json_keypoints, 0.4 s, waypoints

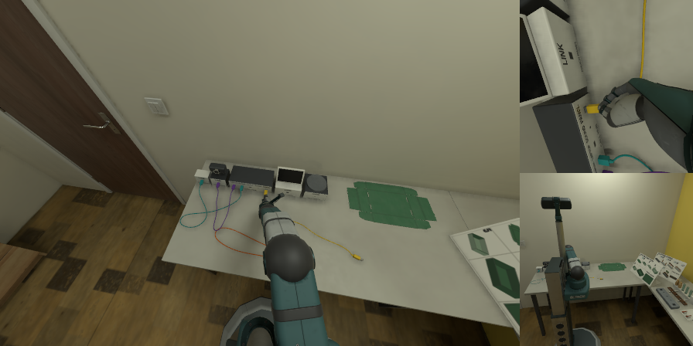R -134 697 48, -46 84 -29, 34 -13 -93, 0, tips 27 57 116, 24 71 125, 5 40 64. Base. Head 100 54. Camera -73 245 877, -10 58 -81, 98 17 0
{"arm": {"points": [-78.3, 596.5, 82.8, -137.1, 698.5, 57.6, -130.3, 695.9, 39.0], "thumb": [27.0, 57.4, 115.5], "index": [23.7, 71.0, 124.9], "middle": [5.1, 39.9, 64.0]}, "base": [0.0, 0.0, 0.000], "head": [1.745, 0.944]}

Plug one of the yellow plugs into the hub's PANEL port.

{"arm": {"points": [-80.1, 597.6, 83.7, -138.9, 699.7, 58.5, -132.2, 697.0, 39.9], "thumb": [27.0, 65.4, 112.5], "index": [22.8, 59.8, 122.0]}, "base": [-0.1, 0.0, 0.000]}
